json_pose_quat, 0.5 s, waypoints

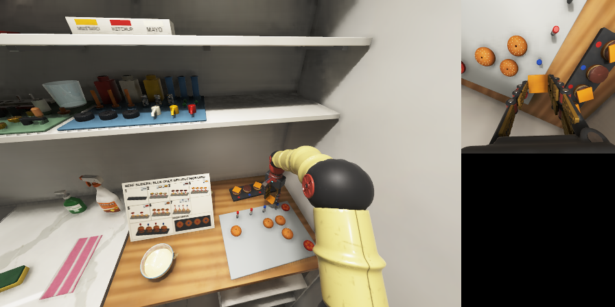R 631 -67 104, 3 -4 -100, 76 65 -1, 46. Base. Camera 66 187 807, 82 -3 -57, -4 -100 0
{"arm": {"position": [0.631, -0.067, 0.104], "rotation": [0.021, 0.420, 0.907, -0.013], "gripper": 0.046}, "base": [0.000, 0.000, 0.000]}

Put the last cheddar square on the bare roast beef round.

{"arm": {"position": [0.743, 0.024, 0.099], "rotation": [0.026, 0.303, 0.953, -0.010], "gripper": 0.043}}
